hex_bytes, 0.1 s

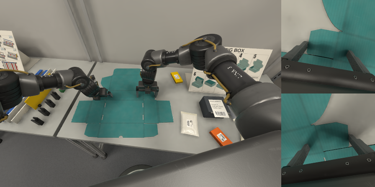R 40 637 479, -3 100 1, 100 3 0, 110. L -254 634 472, 2 91 41, 100 -2 1, 110. Head -14 52. Camera 651, 0 79 61, 100 0 0

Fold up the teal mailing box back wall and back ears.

8067CC8028017FC7710007607DA7B7846801762000800800
